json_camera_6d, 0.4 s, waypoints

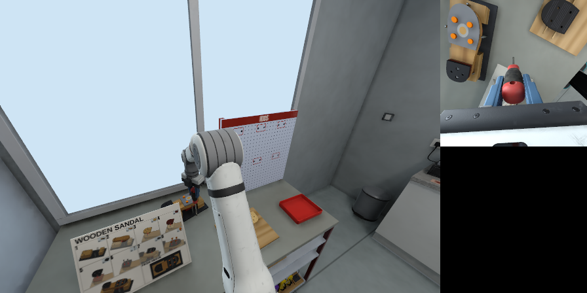R -135 246 775, 1 90 43, 85 23 -48, 31. Base. Camera 843, 0 -90 -43
{"arm": {"position": [-0.135, 0.246, 0.775], "rotation": [0.531, -0.369, 0.763, 0.847, 0.225, -0.481], "gripper": 0.031}, "base": [0.000, 0.000, 0.000]}

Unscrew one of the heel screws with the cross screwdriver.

{"arm": {"position": [-0.248, 0.212, 0.801], "rotation": [0.914, -0.179, 0.365, 0.407, 0.395, -0.824], "gripper": 0.022}, "base": [0.000, 0.000, 0.000]}
